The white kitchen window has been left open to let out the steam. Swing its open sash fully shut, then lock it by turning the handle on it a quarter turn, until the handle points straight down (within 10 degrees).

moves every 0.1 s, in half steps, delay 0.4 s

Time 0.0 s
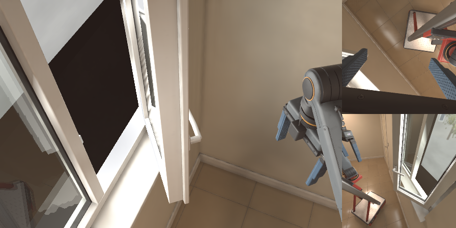C554 R570705364501600500536500407128e586688275

hold
R487512509497506505500
R470532526493516515500
R450554546485528524500
R435566556475538532500
R427568560468542536500
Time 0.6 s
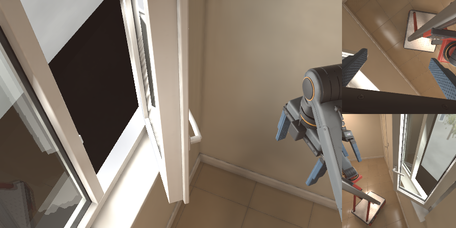C554 R570705364500600500535500407128e586688275

R427560560463540536500
R430550560460540534500
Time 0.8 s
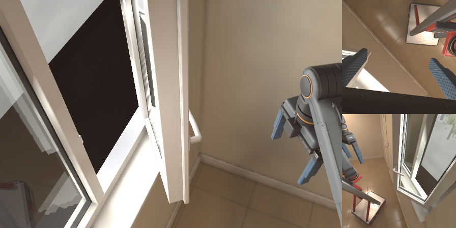C554 R566709368494600497529499404128e585688277

R431546561458538533500
R438540558457534532500
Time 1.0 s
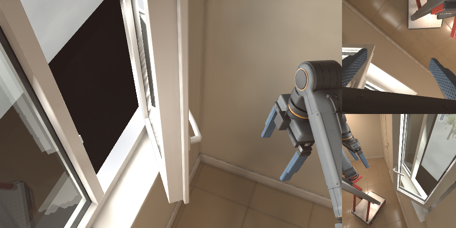C554 R561715372485598491518494402128e585689283

R440534559454532532500
R439530563449532532500
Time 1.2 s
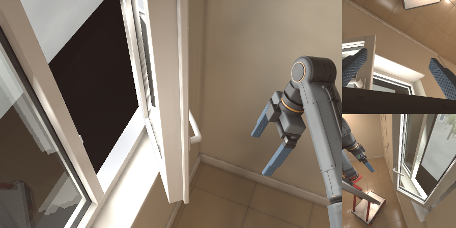C554 R551723380467592480502479402128e584691292

R442524563449530532500
R443520566450528530500
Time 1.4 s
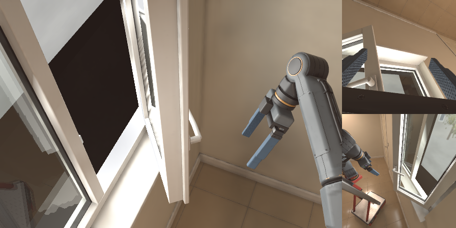C554 R544728386454584471493464407128e584694302

R443518568449528529500
R441516572446528530500
